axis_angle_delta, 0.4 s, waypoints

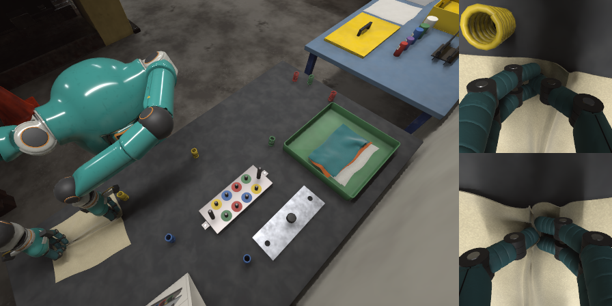R 330 -400 15, -2 0 -100, -100 4 2, 0, tips 0 -6 142, 12 7 144, -12 8 145. L 338 -207 17, -2 0 -100, 100 -4 -2, 0, tips 0 2 145, 12 -3 146, -12 -3 146. Base. Camera 804 19 777, -43 29 -86, 64 77 -5

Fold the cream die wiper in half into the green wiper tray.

right position: 0.1 0.0 -0.2; rotation: 0.74 -0.67 -0.08 0.1; thumb: 0.0 2.0 -1.2; index: 0.0 -1.7 -0.8; middle: 0.0 -1.8 -0.9
left position: 0.1 0.0 -0.4; rotation: 0.95 -0.29 0.05 0.1; thumb: 0.0 -2.8 -1.9; index: 0.0 2.3 -1.3; middle: 0.0 2.3 -1.3
base: 0.0 0.0 0.0
